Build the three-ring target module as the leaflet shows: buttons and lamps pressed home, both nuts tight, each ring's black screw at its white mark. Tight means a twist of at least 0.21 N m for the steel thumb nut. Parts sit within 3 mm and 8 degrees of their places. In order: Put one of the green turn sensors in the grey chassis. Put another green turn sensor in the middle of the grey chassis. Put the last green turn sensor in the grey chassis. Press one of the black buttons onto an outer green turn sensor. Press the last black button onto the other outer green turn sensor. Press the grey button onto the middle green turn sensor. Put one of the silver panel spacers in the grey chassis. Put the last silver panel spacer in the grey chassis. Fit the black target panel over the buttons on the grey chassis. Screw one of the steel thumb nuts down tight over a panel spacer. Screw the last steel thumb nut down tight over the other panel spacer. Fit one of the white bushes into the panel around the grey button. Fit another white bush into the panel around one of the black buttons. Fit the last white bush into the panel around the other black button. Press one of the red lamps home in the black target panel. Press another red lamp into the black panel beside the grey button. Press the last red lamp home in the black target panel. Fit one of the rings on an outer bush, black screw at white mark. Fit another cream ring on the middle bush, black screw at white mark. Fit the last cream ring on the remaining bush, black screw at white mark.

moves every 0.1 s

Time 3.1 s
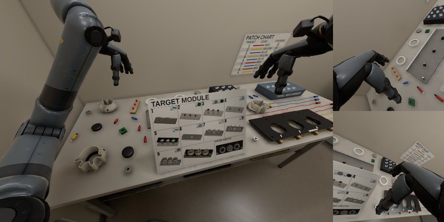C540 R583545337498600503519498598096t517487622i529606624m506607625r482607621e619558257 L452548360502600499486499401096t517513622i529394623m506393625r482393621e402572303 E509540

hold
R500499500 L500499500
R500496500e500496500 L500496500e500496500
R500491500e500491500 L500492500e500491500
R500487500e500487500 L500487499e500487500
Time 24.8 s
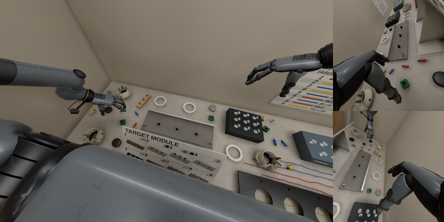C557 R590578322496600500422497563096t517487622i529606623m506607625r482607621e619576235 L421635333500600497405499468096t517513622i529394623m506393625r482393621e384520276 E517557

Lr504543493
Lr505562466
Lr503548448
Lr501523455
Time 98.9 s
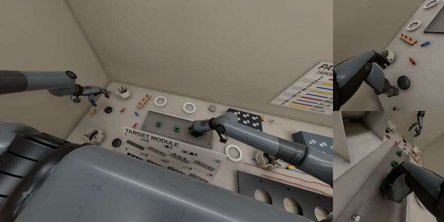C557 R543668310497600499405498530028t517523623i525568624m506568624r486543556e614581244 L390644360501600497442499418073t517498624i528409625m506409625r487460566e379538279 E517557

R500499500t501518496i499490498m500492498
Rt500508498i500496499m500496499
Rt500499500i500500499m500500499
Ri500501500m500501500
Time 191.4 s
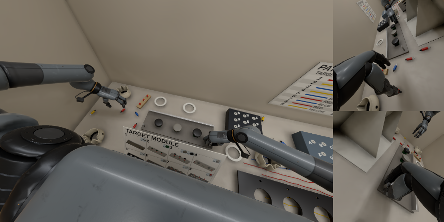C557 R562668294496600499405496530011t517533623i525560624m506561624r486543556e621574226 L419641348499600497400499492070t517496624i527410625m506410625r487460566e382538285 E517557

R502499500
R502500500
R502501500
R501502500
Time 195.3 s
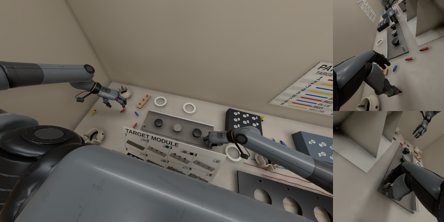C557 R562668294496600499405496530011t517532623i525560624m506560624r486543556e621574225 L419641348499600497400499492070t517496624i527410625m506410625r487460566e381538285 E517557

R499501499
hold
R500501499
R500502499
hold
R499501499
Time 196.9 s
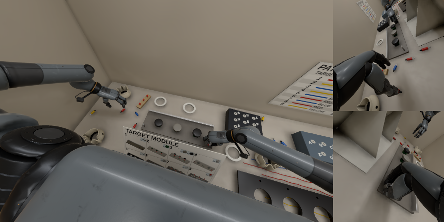C557 R562668294496600499405497530011t517532623i525559624m506560624r486543556e621574225 L419641348499600497400499492070t517496624i527410625m506410625r487460566e381538285 E517557

R499501501t500509498i500497499m500496498
R500500501t500502500i500499500m500499500
Rt500499500i500501500m500501500
R500500501t500499500i500502500m500502500
Rt500498500i500502500m500502500
Rt500498500i500503500m500503500
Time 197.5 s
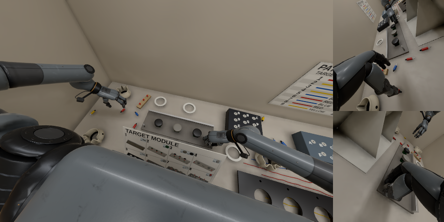C557 R562668294496600499405497530016t517529624i525561624m506562624r486543556e621574225 L419641348499600497400499492070t517496624i527410625m506410625r487460566e381538285 E517557

Rt500493499i501508500m500508500r500499503
Rt500489499i501512500m500512500r500498506
Rt500491500r500497506
Rr500498506
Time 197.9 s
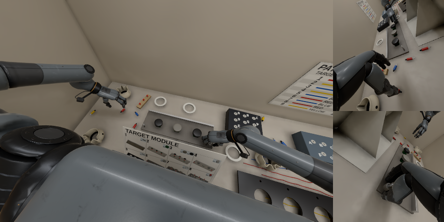C557 R562668294496600499405497530036t517520623i526572624m506573624r487541561e621574225 L419641348499600497400499492070t517496624i527410625m506410625r487460566e381538285 E517557

R500499499r500499505 L500499500
R500495499e500495500 L500495500e500495500
R500487500i500501500e500487500 L500487500e500487500
R500479500e500480500 L500480500e500480500
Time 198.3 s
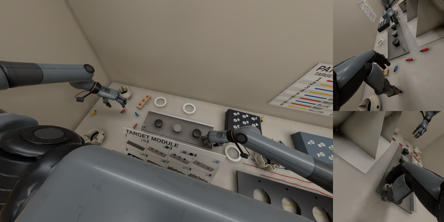C557 R562668294496600499405497530040t517518623i526574624m506574624r487540566e621573225 L419641348499600497400499492070t517496624i527410625m506410625r487460566e381537284 E517557

R500475500e500477500 L500476499e500477499
R500476500e501477500 L500475499e500477499
R500479500e500479500 L500478500e500479499
R500485500e499483501 L500485500e500483502
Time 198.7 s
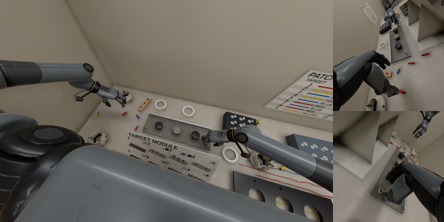C557 R562667294496600499405497530040t517518623i526575624m506574624r487540566e621573225 L419639348499600498400499492070t517496624i527410625m506410625r487460566e381537284 E517557

L500494500
R500499500
hold
hold
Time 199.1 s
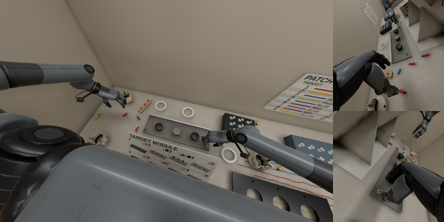C557 R562668294496600499405497530040t517518623i526575624m506574624r487540566e621574225 L419641348499600497400499492070t517496624i527410625m506410625r487460566e381538284 E517557

hold
hold
Re497510492
Re493521484
Re490525481
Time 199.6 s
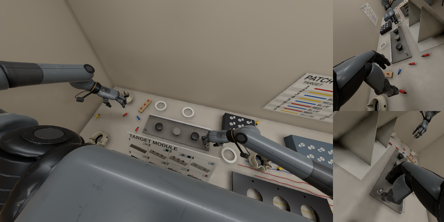C557 R562668294496600499405496530040t517518623i526575624m506574624r487540566e620578222 L419641348499600497400499492070t517496624i527410625m506410625r487460566e381538284 E517557

Re487527481
Re484529481
Re482530481
Re479530483
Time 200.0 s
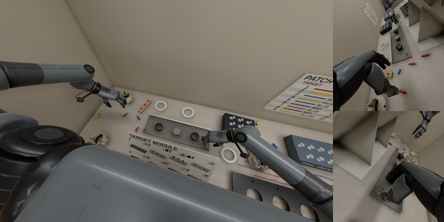C557 R562668294496600499405496530040t517518623i526575624m506574624r487540566e613591213 L419641348499600497400499492070t517496624i527410625m506410625r487460566e381538285 E517557

Re475531484
Re472530486
Re474526489
hold
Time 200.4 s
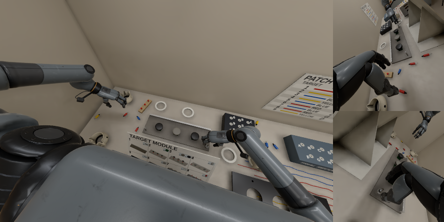C557 R562668294496600499405496530040t517518623i526575624m506574624r487540566e602604207 L419641348499600497400499492070t517496624i527410625m506410625r487460566e381538285 E517557

hold
hold
hold
R507500493500503500500
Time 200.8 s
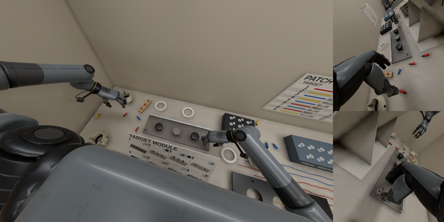C557 R562668294496600499405497530040t517518623i526575624m506574624r487540566e601604207 L419641348499600497400499492070t517496624i527410625m506410625r487460566e381538285 E517557

R515500484500506500500
R523500475500510500500
R530501469500513499500e499485461
R533501468500514499500
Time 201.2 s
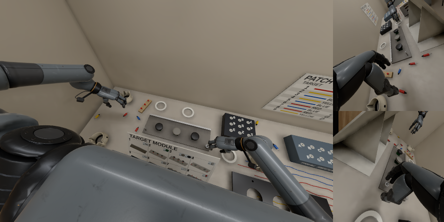C557 R569668286496600499409497541040t517518623i526575624m506574624r487540566e602599194 L419641348499600497400499492070t517496624i527410625m506410625r487460566e381538285 E517557

R533501468499514500500
R526501467499514500500
R516502466500513500500
R502503463500513499500
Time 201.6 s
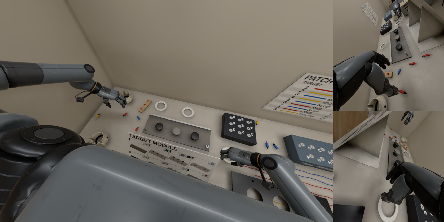C557 R581668272496600500420497559040t517518623i526575624m506574624r487540566e598590177 L419641348499600497400499492070t517496624i527410625m506410625r487460566e381538285 E517557

R489505460499513499500e473485461
R482506458500513500500
R479506458500513500500
R478506459500513500500
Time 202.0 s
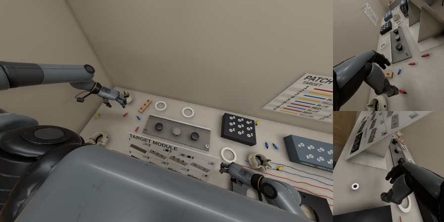C557 R576671254497600500433497574040t517518623i526575624m506574624r487540566e585583160 L419641348499600497400499492070t517496624i527410625m506410625r487460566e381538285 E517557

R480505462500512500500
R483507467500510500500
R486509474500508500500
R493511485
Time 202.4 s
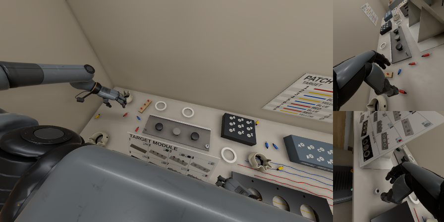C557 R567674238497600501448497585040t517518623i526575624m506574624r487540566e571575150 L419641348499600497400499492070t517496624i527410625m506410625r487460566e382538285 E517557

R498511494499502500500
R500507499
R501502500500500500500
hold
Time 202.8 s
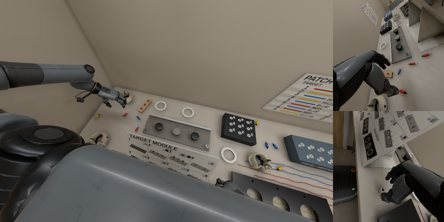C557 R567677236497600501450498586040t517518623i526575624m506574624r487540566e570576149 L419641348499600497400499492070t517496624i527410625m506410625r487460566e381538285 E517557

hold
hold
R501501500
R501503500e497504500
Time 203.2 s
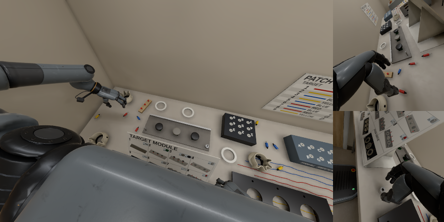C557 R567677236497600501450498586040t517518623i526575624m506574624r487540566e570576150 L419641348499600497400499492070t517496624i527410625m506410625r487460566e381538285 E517557

R500505500
R500505499
R500505499
R500506499
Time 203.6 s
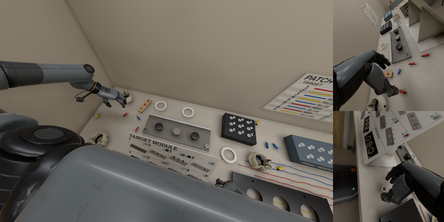C557 R567679236497600501449498586040t517518623i526575624m506574624r487540566e569577150 L419641348499600497400499492070t517496624i527410625m506410625r487460566e381538285 E517557

R501506499
R501506500
R500506500
R500505499
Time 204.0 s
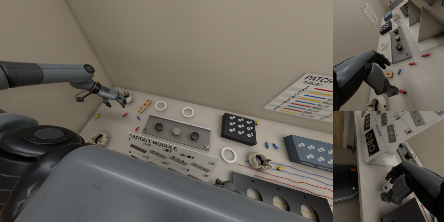C557 R567682236497600501449498586040t517518623i526575624m506574624r487540566e570578151 L419641348499600497400499492070t517496624i527410625m506410625r487460566e381538285 E517557

R500505499
R500506500
R501505500
R501505499
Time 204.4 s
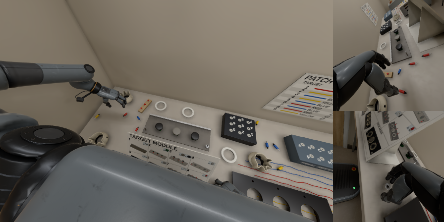C557 R567684235497600501450498586040t517518623i526575624m506574624r487540566e570580151 L419641348499600497400499492070t517496624i527410625m506410625r487460566e381538285 E517557

R500504499
R500503500
hold
hold
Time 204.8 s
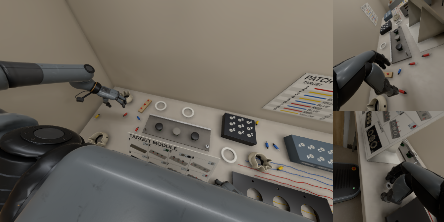C557 R567686235497600501449498586040t517518623i526575624m506574624r487540566e570580152 L419641348499600497400499492070t517496624i527410625m506410625r487460566e381538285 E517557

hold
Rt500505500i500496500m500496500
hold
Ri500496500m500496500
Rt500504500i500496500m500496500
Rm500496500
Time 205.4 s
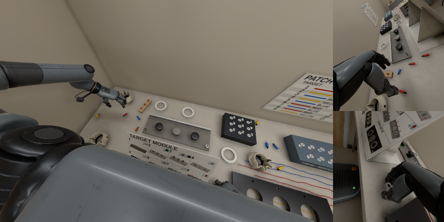C557 R567686235497600501449498586029t517524623i526569624m506569624r487540566e570580152 L419641348499600497400499492070t517496624i527410625m506410625r487460566e381538285 E517557

Rt500503500i500496500m500496500
Rt500504500i500497500m500496500
Rt500504500i500496500m500496500
Rt500504500i500496500m500496500
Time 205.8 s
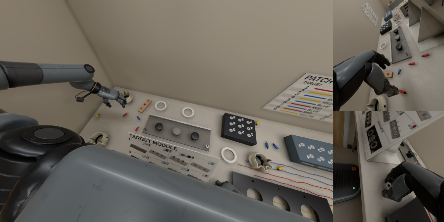C557 R567686235497600501449498586020t517528623i525565624m506564624r487540566e570580152 L419641348499600497400499492070t517496624i527410625m506410625r487460566e381538285 E517557

Rt500504500i500496500m500496500
Rt500504500i500496500m500496500
Rt500504500i500496500m500496500
Rt499500500i500501500m500501500
Rt500506498i500499499m500498499
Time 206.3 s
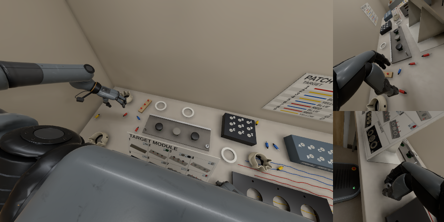C557 R567686235497600501449498586014t517530624i525562625m506561625r487540566e570580152 L419641348499600497400499492070t517496624i527410625m506410625r487460566e381538285 E517557

Rt501512496i500496498m500496497r500500497
Rt502515495i499493498m500493497
Rm500493497r500500497
Ri499492498r500500497
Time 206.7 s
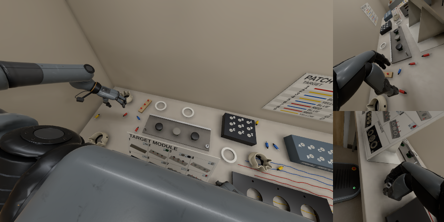C557 R567686235497600501449498586012t517533623i525562624m506561624r487540563e570580152 L419641348499600497400499492070t517496624i527410625m506410625r487460566e381538285 E517557

Rr500500497
Rr500500497
Rr500500497
hold
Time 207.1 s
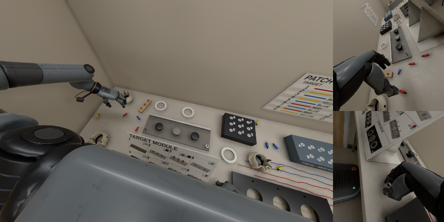C557 R567686235497600501449498586011t517533623i525562624m506560624r487540560e570580152 L419641348499600497400499492070t517496624i527410625m506410625r487460566e381538285 E517557

hold
R500491500r500501498
R500481501
R502473506500498500500
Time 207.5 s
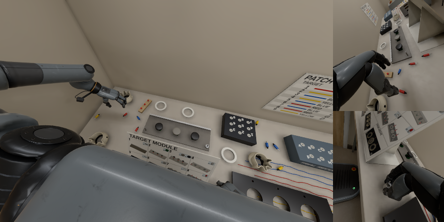C557 R567683235497600501450498586011t517533623i525562624m506560624r487541558e570578151 L419641348499600497400499492070t517496624i527410625m506410625r487460566e381538285 E517557

R506471513500496500500r500502499
R512476522500495500500e516501507
R517484529500493500500
R520488535500491500500
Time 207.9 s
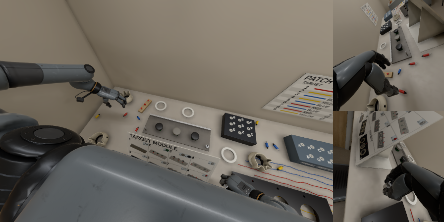C557 R572671244497600501443498582011t517533623i525562624m506560624r486543556e578578153 L419641348499600497400499492070t517496624i527410625m506410625r487460566e382538285 E517557

R521490537500491500500
R521490537500491500500
R521490536500491500500e528515530
R518489537500491500500
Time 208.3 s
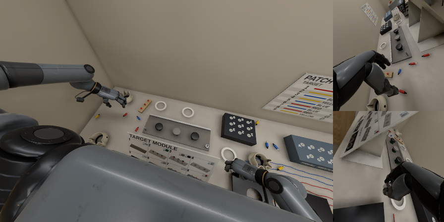C557 R582667260497600500432498573011t517533623i525562624m506560624r486543556e592584166 L419641348499600497400499492070t517496624i527410625m506410625r487460566e381538285 E517557

R514489538500491500500
R508491538500489500500
R502492538500487500500
R498492538500487500500
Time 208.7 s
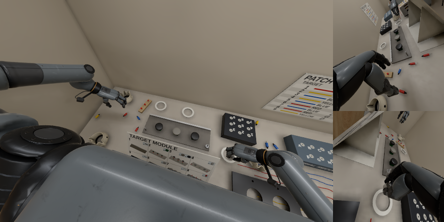C557 R586663277497600499420498560011t517533623i525562624m506560624r486543556e602590183 L419641348499600497400499492070t517496624i527410625m506410625r487460566e381538285 E517557

R494492537500486500500
R492492536500486500500
R493493535501486500500
R494494532501488501500
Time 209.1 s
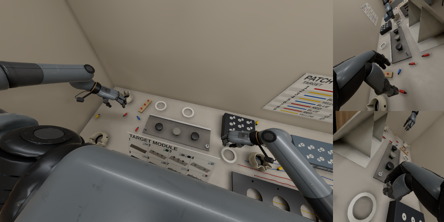C557 R583660293498600499409498542011t517533623i525562624m506560624r486543556e608595202 L419641348499600497400499492070t517496624i527410625m506410625r487460566e381538285 E517557

R495495527500490501500
R497496519500492500500
R498497513500495500500
R499499506501498500500
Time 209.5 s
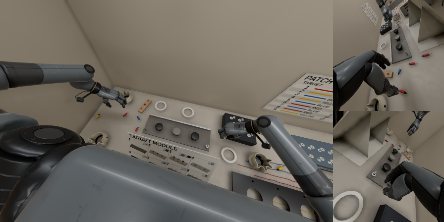C557 R582658302497600498405498530011t517533623i525562624m506560624r486543556e608597213 L419641348499600497400499492070t517496624i527410625m506410625r487460566e381538284 E517557

hold
hold
hold
R500500500
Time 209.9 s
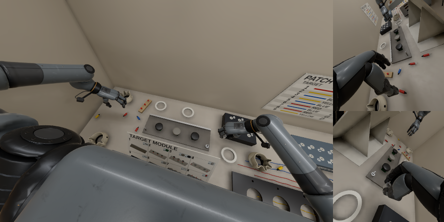C557 R582658302497600499405498530011t517533623i525562624m506560624r486543556e608597214 L419641348499600497400499492070t517496624i527410625m506410625r487460566e381538285 E517557

R497500502
R490501506t501512497m500494498
R481502512
R471503517e496505519
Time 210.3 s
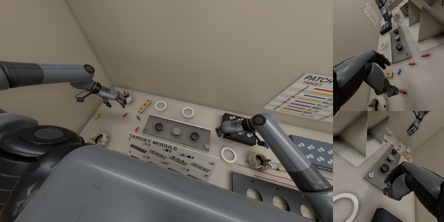C557 R578659305497600499405497530012t517533623i525562624m506560624r486543556e607599216 L419641348499600497400499492070t517496624i527410625m506410625r487460566e381538285 E517557

R462503523500501500500e496504526
R452503527e493506532
R441501529500499500500e490506538
R432499529500498500500e487504544
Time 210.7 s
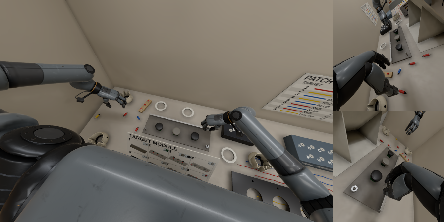C557 R560660315497600498405498530012t517533623i525562624m506560624r486543556e604601230 L419641348499600497400499492070t517496624i527410625m506410625r487460566e381538285 E517557

R424497528501497500500e484500550
R419494525501496500500e480496553
R415493520501495501500e475492555
R413493513501494501500e471487556
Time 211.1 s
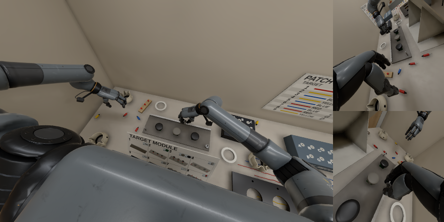C557 R522658328498600498403498524011t517533623i525562624m506560624r486543556e595600254 L419641348499600497400499492070t517496624i527410625m506410625r487460566e381538285 E517557

R415493507500494501500e467482554
R420495501500493501500e463479549
R424498495501492501500e460477544
R431501490501492501500e458476538
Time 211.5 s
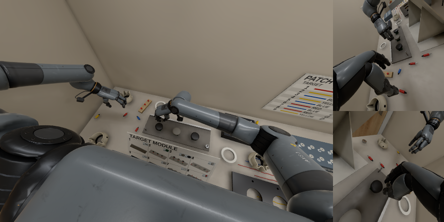C557 R486657329498600498401498513011t517533623i525562624m506560624r486543556e579591277 L419641348499600497400499492070t517496624i527410625m506410625r487460566e381538285 E517557

R441505488501492501500e458476531
R453509489500493501500e460479523
R464510492500495501500e465483516
R476510495500496501500e472487511
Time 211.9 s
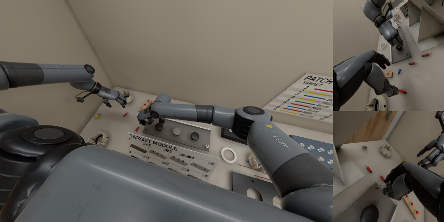C557 R465660325498600497400498503011t517533623i525562624m506560624r486543556e561581288 L419641348499600497400499492070t517496624i527410625m506410625r487460566e382538285 E517557

R487507498501497501500e482491506
R493504499501498501500
R497501500500499500500
hold
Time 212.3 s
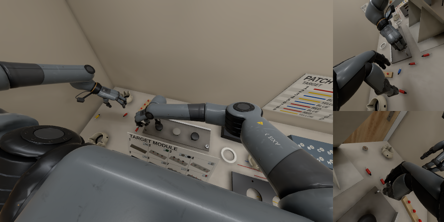C557 R461663324498600498400498499011t517533623i525562624m506560624r486543556e555580289 L419642348499600497400499492070t517496624i527410625m506410625r487460566e381539285 E517557

hold
hold
R501502500
R501504501
R500505501
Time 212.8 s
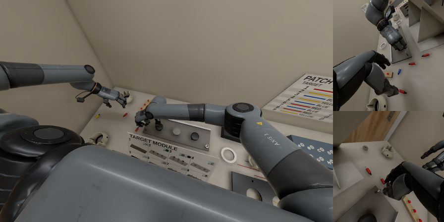C557 R461664324498600498400498499011t517533623i525562624m506560624r486543556e555580289 L419642348499600497400499492070t517496624i527410625m506410625r487460566e381538285 E517557

R499505500
R500505499
R500505499
R500506500
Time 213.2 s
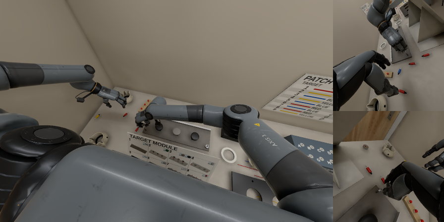C557 R461666324498600498400498499011t517533623i525562624m506560624r486543556e554582288 L419642348499600497400499492070t517496624i527410625m506410625r487460566e381538285 E517557

R500506500
R500505500
R500505500
R500505500
